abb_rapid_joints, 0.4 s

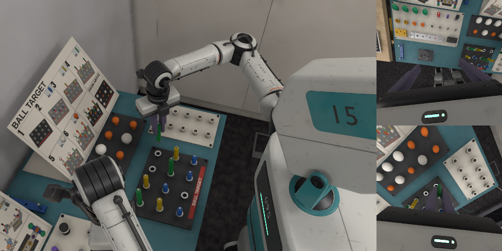R joints 80 78 -74 112 -90 96 -85, 393 -392 989, 0 -1 -100, -88 -48 0, 15. L joints 121 14 -90 70 116 -107 60, 470 59 1216, 0 0 -100, 0 -100 0, 128. Torso joints 399. Camera 374 313 1949, -7 -60 -80, -100 4 6
T_ROB_R: MoveAbsJ [79.8,77.8,-74.1,112.1,-90.3,96.4,-84.9], vmax, fine, tool0;
T_ROB_R: g_MoveTo 14.8;
T_ROB_L: MoveAbsJ [120.7,14.1,-89.7,70.3,116.2,-106.8,60.3], vmax, fine, tool0;
T_ROB_L: g_MoveTo 128.0;
Set_torso [399.4];

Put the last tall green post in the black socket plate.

T_ROB_R: MoveAbsJ [77.3,75.5,-75.2,113.7,-92.1,93.4,-81.2], vmax, fine, tool0;
T_ROB_R: g_MoveTo 0.0;
T_ROB_L: MoveAbsJ [120.7,14.2,-89.7,70.4,116.2,-106.7,60.3], vmax, fine, tool0;
